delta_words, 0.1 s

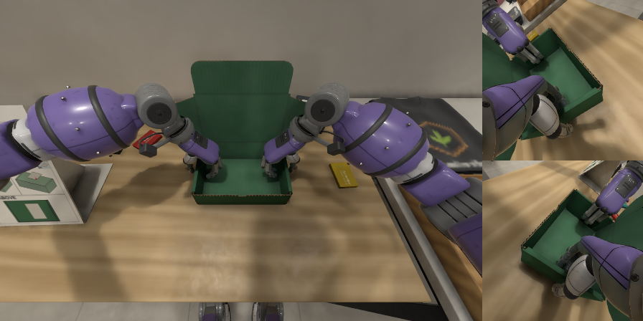R 118 431 268, 27 96 0, -96 27 -1, 32, tips 15 23 124, 24 71 126, 7 70 125, -10 40 66. L -116 432 265, -28 96 0, -96 -28 -1, 32, tips 14 -23 124, 24 -70 125, 6 -70 125, -10 -40 66. Base. Head 0 55. Camera 1260, 0 82 57, 100 0 0

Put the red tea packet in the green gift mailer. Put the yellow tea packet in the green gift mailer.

R right 2 up 21 tipleft 2 open 1t500500500i500500500m500500500r500500499 L left 5 up 32 away 1 tipright 4 open 1t501502500i500498500m500498500r500500500 E501499
